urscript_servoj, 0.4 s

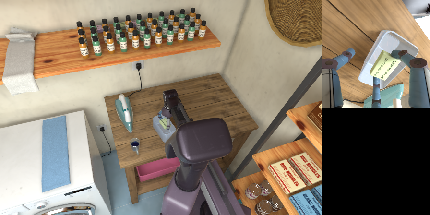R joints -45 103 84 0 -90 -102, 494 443 108, 0 0 -100, -84 54 0, 88, tips 0 -63 147, 44 22 147, -37 22 147. Torso joints 714. Camera -288 156 1250, 59 25 -77, 44 -90 4
servoj([-0.7852, 0.103, 0.084, -0.0034, -1.5674, -1.7807])
rq_move(98)
set_thumb([0.000, -0.063, 0.147])
set_index([0.044, 0.022, 0.147])
set_middle([-0.037, 0.022, 0.147])
set_torso([0.714])

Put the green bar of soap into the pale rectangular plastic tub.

rq_move(124)
set_thumb([0.000, -0.062, 0.147])
set_index([0.035, 0.021, 0.146])
set_middle([-0.027, 0.021, 0.145])
set_torso([0.666])
